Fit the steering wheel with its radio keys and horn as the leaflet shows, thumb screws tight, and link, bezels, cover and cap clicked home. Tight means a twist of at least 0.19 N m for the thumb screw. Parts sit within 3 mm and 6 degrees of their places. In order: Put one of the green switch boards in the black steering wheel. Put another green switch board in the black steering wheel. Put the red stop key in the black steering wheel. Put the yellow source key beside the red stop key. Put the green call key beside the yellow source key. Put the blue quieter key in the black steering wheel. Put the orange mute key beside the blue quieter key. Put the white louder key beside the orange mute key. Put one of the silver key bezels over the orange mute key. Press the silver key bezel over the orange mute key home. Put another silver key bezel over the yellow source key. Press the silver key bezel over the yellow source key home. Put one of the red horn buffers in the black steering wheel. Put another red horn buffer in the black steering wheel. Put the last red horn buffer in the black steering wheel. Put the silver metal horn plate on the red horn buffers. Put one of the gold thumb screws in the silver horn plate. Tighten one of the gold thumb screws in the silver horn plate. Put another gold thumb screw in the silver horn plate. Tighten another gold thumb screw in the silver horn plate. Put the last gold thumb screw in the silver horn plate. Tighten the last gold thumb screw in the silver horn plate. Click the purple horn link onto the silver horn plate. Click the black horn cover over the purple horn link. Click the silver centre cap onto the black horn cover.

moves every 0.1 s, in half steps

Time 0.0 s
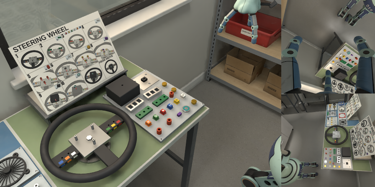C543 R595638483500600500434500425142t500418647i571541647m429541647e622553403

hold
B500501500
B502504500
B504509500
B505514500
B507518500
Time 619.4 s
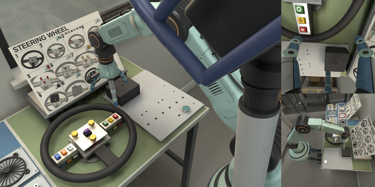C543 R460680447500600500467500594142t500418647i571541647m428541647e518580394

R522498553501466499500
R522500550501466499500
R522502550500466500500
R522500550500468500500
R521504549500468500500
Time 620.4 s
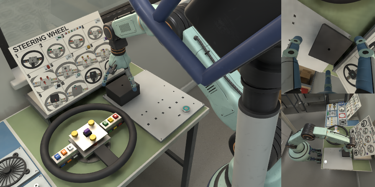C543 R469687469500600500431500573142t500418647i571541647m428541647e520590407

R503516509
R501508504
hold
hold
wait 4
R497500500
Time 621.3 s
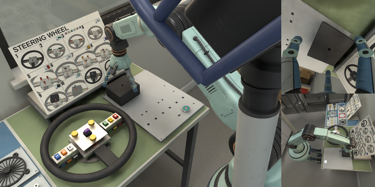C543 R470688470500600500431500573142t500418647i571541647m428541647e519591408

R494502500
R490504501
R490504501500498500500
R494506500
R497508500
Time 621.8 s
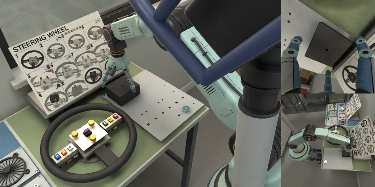C543 R468689470500600500431500572142t500418647i571541647m428541647e518592408

R500508500
hold
hold
hold
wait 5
R500504500
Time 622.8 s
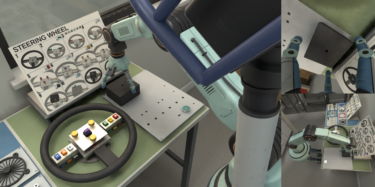C543 R468690470500600500431500572142t500418647i571541647m428541647e518593409

R500508500
R500510500
R500510500
R500510500
R500510500
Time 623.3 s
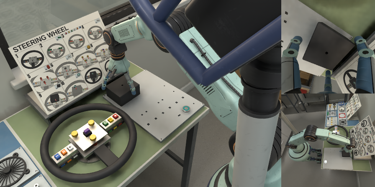C543 R468693470500600500431500572142t500418647i571541647m428541647e518594409

R500510500
R500508500
R500506500
R500506500
hold
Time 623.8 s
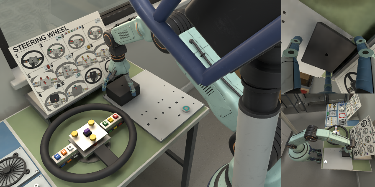C543 R468695470500600500431500572142t500418647i571541647m428541647e517595410

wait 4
Rt500505500i495497500m505497500
hold
hold
Rt500503499i501501499m498501499
Rm498502500
Rt500503500
Rt500503500
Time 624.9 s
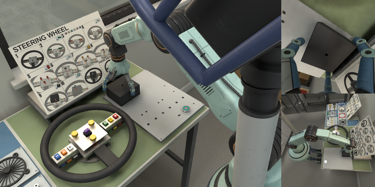C543 R468695470500600500431500572140t500426647i568540646m430540647e517595410

Rt500503500i501500500
Rt500503500
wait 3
Rt500497500i497498501m502499501
Rt500503501i490494503m509495503
Rt500501500i495497500m504498500
Ri501501500m498501499
hold
Ri501502500
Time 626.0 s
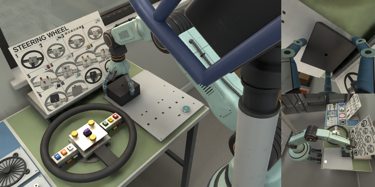C543 R468695470500600500431500572137t500430647i568539647m430540646e517595410

Rt500501500
Rt500499500m501499500
Rt500504501i491495503m510494503
Rt500501500i496498500m505498500
Ri500501500m500501500
Rt500496500i499501500m501501500
Rt500503501i490495503m510495503
Rt500510502i481489504m520489504
Rt500515502i476487504m524486505
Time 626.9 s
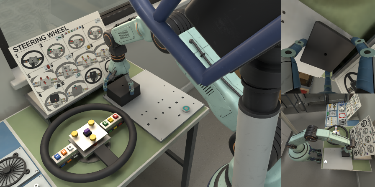C543 R468695470500600500431500572128t500433648i565536647m434536647e517595410

Rm523488504
Rm523489504
hold
Rt500513501
Rm523490504
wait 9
R500498500
R500494500t500512501i476490504
R499486501
R500478500
R500472500
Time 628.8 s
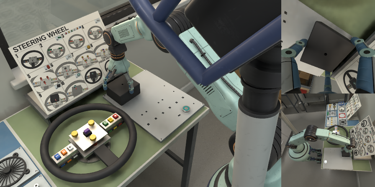C543 R467693471500600500431500572128t500433648i565536648m434536647e518594409

R499464499
R499456496
R497450491
R497442491
R496438490499500499500
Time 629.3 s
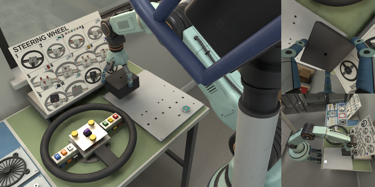C543 R467680469500600500431500572128t500433648i565536648m434536647e520588406

R492440483
R488446470
R482464451
R474482434
R470494427500500500500i476491503m524491504
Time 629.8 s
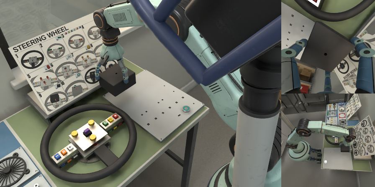C543 R463669459500600500431500572128t500433648i565536648m434536647e520581399

R467496424
R469498422
R470500421
R470498421
R470498424
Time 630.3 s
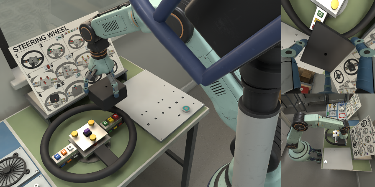C543 R454669438500600501431500572128t500433648i565536648m434536647e519575388

R467498421
R469500422
R469500422
R472500425
R474498434
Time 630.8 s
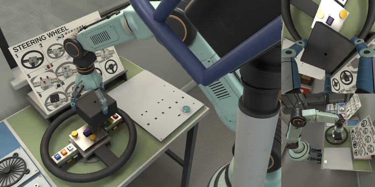C543 R446669417500600501431500572128t500433648i565536648m434536647e517572380

R475500438
R476500445
R480498453500500503500
R484500460
R488502470
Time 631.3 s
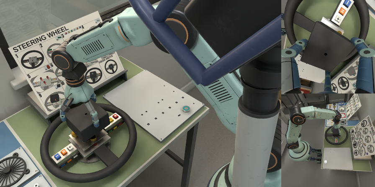C543 R440669403499600501431499572128t500433648i565536648m434536647e515571375

R492508480
R496514490
R499512496
R499506499
R500502500i475492503m525492504
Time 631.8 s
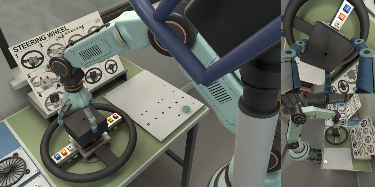C543 R439672400499600500431499572128t500433648i565536648m434536647e514572374

hold
hold
hold
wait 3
R497502500499500499500
R497506500
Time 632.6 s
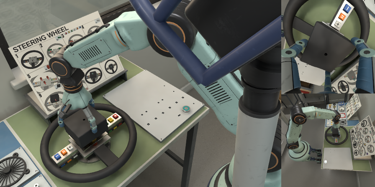C543 R439673400500600500431500572128t500434648i565536648m434537647e514573374

R497508500
R500506500
R500506500
R500508500
R500510500
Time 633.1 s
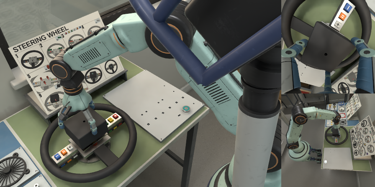C543 R439675400500600500431500572128t500434648i565536648m434537647e512574375

R503510500
R503510500
R500508500
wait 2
R500498500
hold
Rt500511501m526492504
hold
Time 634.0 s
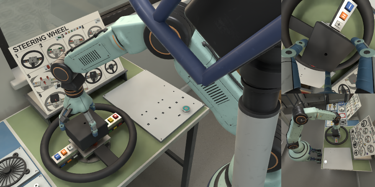C543 R439678400500600500431500572128t500434648i565536648m434537647e512574375

hold
R500500500
R500502500
R500502500
R500504500
R500506500
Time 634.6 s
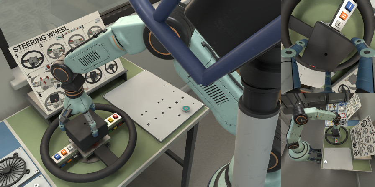C543 R439678400500600500431500572128t500434648i565536648m435537647e511575375

R500506500
hold
Rt500510501i475493503m526491504
R503504500
hold
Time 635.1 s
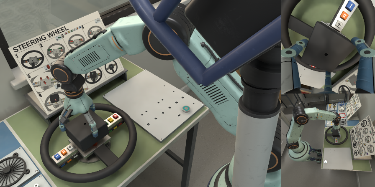C543 R439679400500600500431500572128t500434648i565537647m435538647e511575375

Ri474492504m525491504
hold
hold
R499500499i473492504m526491504
R499504499
R500508500
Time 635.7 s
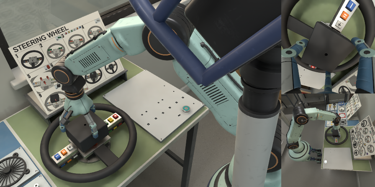C543 R439680400500600500431500572128t500434648i565537648m435538647e511575375

R500510500
R500510500
R500510500
R500510500
R500508500
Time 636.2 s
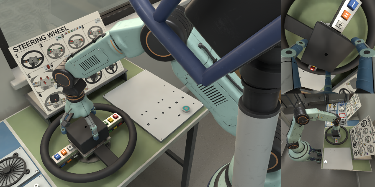C543 R439683400500600500431500572128t500434648i565537648m435538647e510576376

R500506500
hold
R500500500
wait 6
R500500500
hold
R503502500
hold
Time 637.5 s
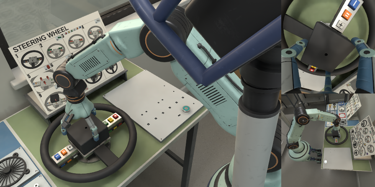C543 R439684400500600500431500572128t500434648i565537648m435538647e510577376

R500502500
hold
R500502500
R500504500
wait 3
Rt500508501i473493503
hold
hold
Ri474493503
hold
hold
R500504500
R500506500
R500508500m527492504
R500510500
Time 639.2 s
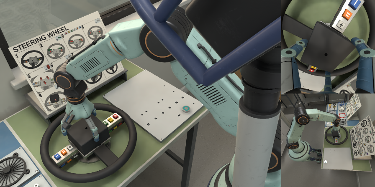C543 R439685400499600500431500572128t500434648i565537647m434537647e509577376

R500510500
R500510500
R500512500
Ri473492504
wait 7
R500510500
R500508500
R500506500
R500502500
hold
R500500500
R500498500
R500498500
Ri473493503
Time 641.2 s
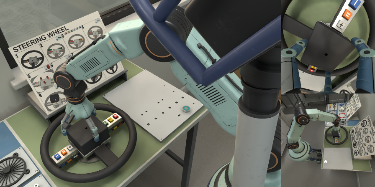C543 R439685400500600500431500572128t500434648i565537648m434537647e510577376

R500496500
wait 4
Rt500507500
hold
hold
R500498500t500504501i487496503m514496503
Rt500500501i500500501m500500501
Rt500498500i502501500m498501500
Rt500496500i503502500m497502500
Rt500491500i503502500m498502500
Rt500489500i503503500m498502500
Rt500490499
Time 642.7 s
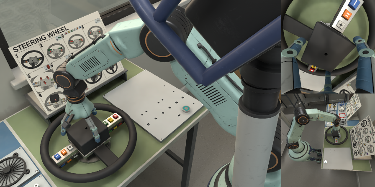C543 R439684400500600500431500572142t500424648i570540647m430540647e510577376

Ri501501499
hold
Rt500499499
hold
hold
R500496500
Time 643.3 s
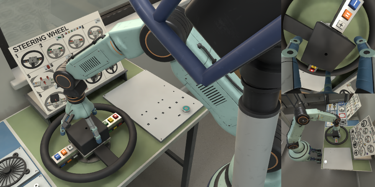C543 R439684400500600500431500572142t500418647i571541647m429540647e510577376

R500490500
R499478499
R501468499
R511466503500504500500
R524466511500508500500
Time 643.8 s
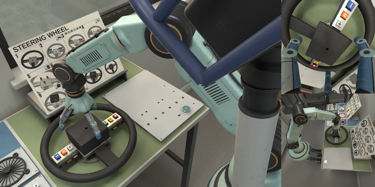C543 R440677400499600500432500573142t500418647i571541646m429540647e512574375

R549480520500516500500
R568492529500524500500t500505500i495497500m505498499
R578498531500526497500t500512500i489494500m510495499
R581500531500526497500t500512500i490494500m509495499
R581500531500528500500t500509500i490494500m509495500
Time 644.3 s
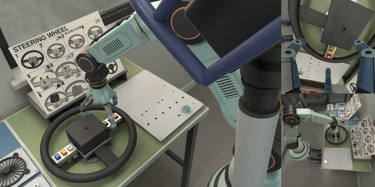C543 R459675408500600500450500587124t500430647i560535647m439535647e524566375

R581500531500528500500t500506500i490494500m510494500
R579500533500526497500t500505500i490494500m510494500
R579504533500526497500t500505500i490494500m510494500
R577508532501526499500t500506500i490494500m510494500
R578512534501524499500t500507500i490494500m510494500
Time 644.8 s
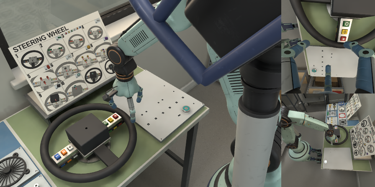C543 R481677417500600500473500596095t500439647i546526647m454527647e535561376

R578518534501524499500t500508500i490494500m510494500
R574520532500522500500t500509500i490494500m510494500
R574522532499522499500t500509500i490494500m510494500
R575522534500522497500t500509500i489494500m510494500
R575522534501522499500t500511500i495497500m505497500
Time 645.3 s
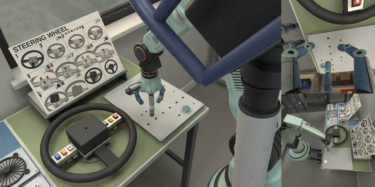C543 R501682426500600500494500600064t500453647i531518647m468518647e541559378

R575522534501522499500t500512500i495497500m505497500
R578522534501522499500t500512500
R578524534501522499500t500503499i494497499m505497499
R574524532500522500500t500511496i484491494m516491494
R574522532500522500500t500506498i495497498m506497498
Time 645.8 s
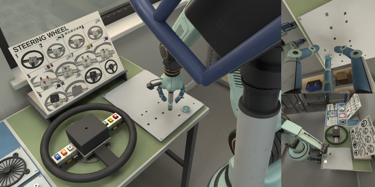C543 R520688434499600500513500599044t500465646i523514646m475514645e546560383

R574524532501522499500t500513497i489493495m512493495
R571528529501520499500t500498502i509505503m492505503
R556534522501514499500
R540540517500508497500
R526540511
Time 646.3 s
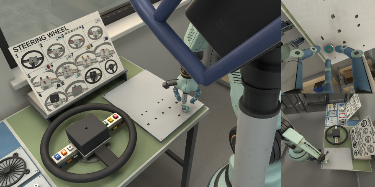C543 R537696441500600500528500596045t500468646i526515646m474515646e548563392

R515534508
R508526503
R504516502
R503506500
hold
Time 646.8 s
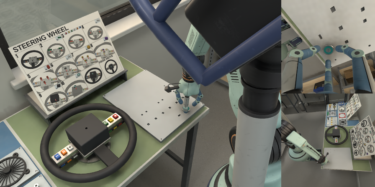C543 R539702442500600500528500596047t500468647i527515646m473516646e548566397

R500500500
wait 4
R499504501
R499506501
R497508500
R497510500
